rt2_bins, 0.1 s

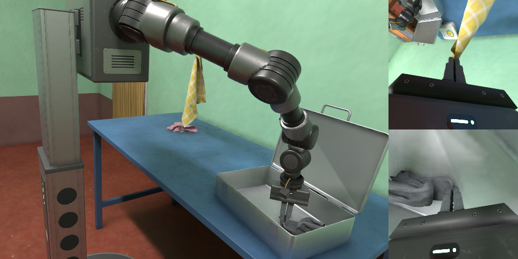R 447 -536 19, 1 -1 -100, -64 77 -1, 4. L 473 100 506, 46 -61 -65, 64 73 -24, 2. Base. Camera -268 -1038 541, 54 79 -29, 84 -54 8

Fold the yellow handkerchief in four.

0 128 128 128 128 128 128 255 128 128 128 128 128 128 243 128 128 128
